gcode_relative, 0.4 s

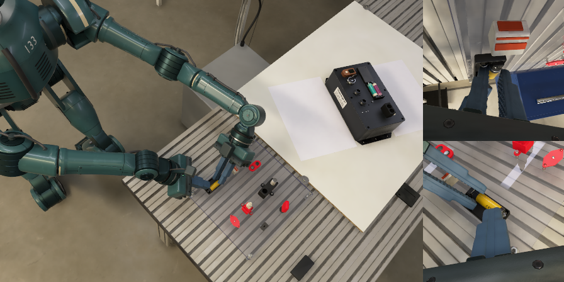R 644 207 28, 51 56 -65, 74 -68 0, 0. L 657 254 25, 21 -71 -67, 94 -3 33, 13. Camera 854 -100 1006, -27 38 -88, 69 72 10

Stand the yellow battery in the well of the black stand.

T1 G91 G1 X0.0 Y0.0 Z0.0 A0.0 B0.0 C0.0 S0.3
T2 G91 G1 X-0.3 Y-2.3 Z9.9 A12.4 B0.0 C0.2 S0.1
